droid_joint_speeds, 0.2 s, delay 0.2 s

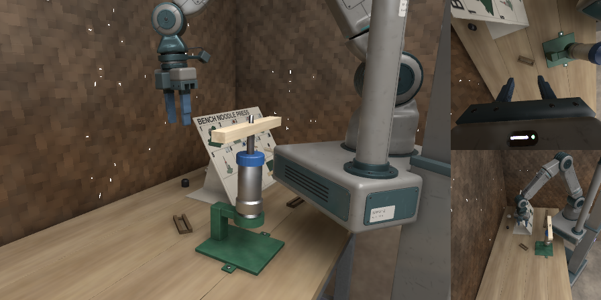R joints -65 26 3 105 -4 52 136, 250 437 285, 2 -6 -100, -91 -42 1, 50. Torso joints 553. Base. Camera -492 561 390, 92 -30 -24, -31 -95 0

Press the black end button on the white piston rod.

[0.17, 0.55, -0.11, -0.66, 0.06, 0.13, 0.00, 0.55, 0.000, 0.000, 0.000, 0.00]
